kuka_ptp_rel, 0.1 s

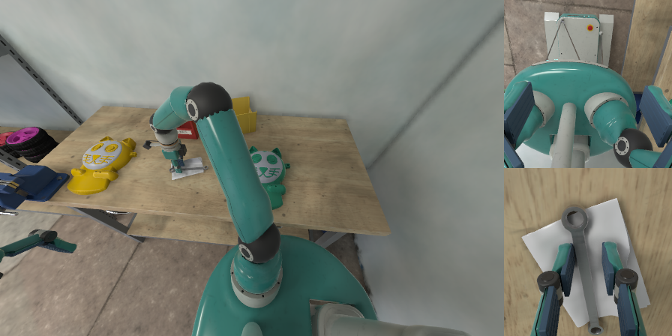R joints 36 21 95 -17 49 -32, 424 -499 921, 9 1 -100, 8 -100 0, 27. L joints -50 29 67 -13 99 50, 368 -56 1204, 0 0 -100, 0 -100 0, 96. Torso joints 528. Camera 68 -75 1498, 6 -61 -79, -100 -9 0

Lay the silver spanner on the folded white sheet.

R: PTP_REL {A1 -0.42, A2 -0.54, A3 -0.54, A4 -0.17, A5 1.69, A6 -0.24}
R: GRIP(23.9)
